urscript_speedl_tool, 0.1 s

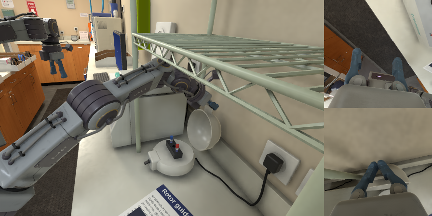R 194 258 534, 76 59 28, 34 0 -94, 0. L -439 210 705, 0 100 0, 83 0 -56, 72. Base. Camera 484, 2 46 89, 100 -4 0

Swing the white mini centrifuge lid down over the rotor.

speedl(in_tool([-0.059, 0.000, -0.120, -0.04, 0.42, -0.03]), a=5) # right
rq_move(255) # right
speedl(in_tool([0.000, 0.000, 0.000, 0.00, 0.00, 0.00]), a=5) # left
rq_move(0) # left
set_base([0.000, 0.000, 0.00])
